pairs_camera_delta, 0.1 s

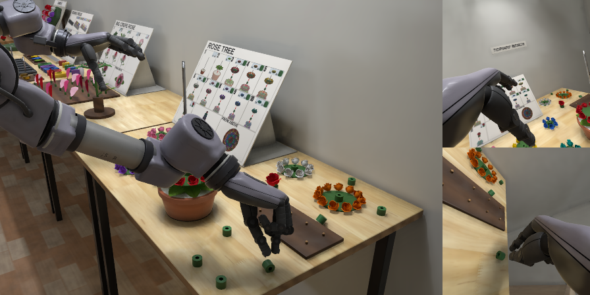R 83 166 680, 16 99 3, 99 -16 3, 0, tips 15 39 125, 21 54 127, 5 43 74, -11 40 66, -27 38 60. L -240 -185 976, 65 75 15, -74 66 -12, 96, tips 15 12 123, 26 -105 124, 5 -106 125, -16 -106 122, -40 -102 103. Base. Camera 468, 0 -92 -39

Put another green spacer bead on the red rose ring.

R: grip=+46 thumb thumb_x=+1 thumb_y=-41 thumb_z=+0 index index_x=+5 index_y=+46 index_z=-1 middle middle_x=+0 middle_y=+0 middle_z=+0 ring ring_x=+0 ring_y=+0 ring_z=-1 little little_x=+0 little_y=+0 little_z=+0 | L: thumb thumb_x=+0 thumb_y=+0 thumb_z=+0 index index_x=+0 index_y=+0 index_z=+0 middle middle_x=+0 middle_y=+0 middle_z=+0 | base forward=+0 left=+0 turn_left=+0.0
